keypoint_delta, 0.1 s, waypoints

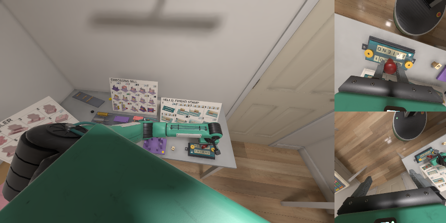R 528 333 36, 0 100 0, -88 0 48, 110. L 244 731 283, 0 100 0, -100 0 1, 32. Base. Head 29 52. Camera 827, 0 78 62, 100 0 0

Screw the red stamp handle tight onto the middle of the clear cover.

R499500500501499500501500500 L501509500511500499492499499 B500500500 E498500
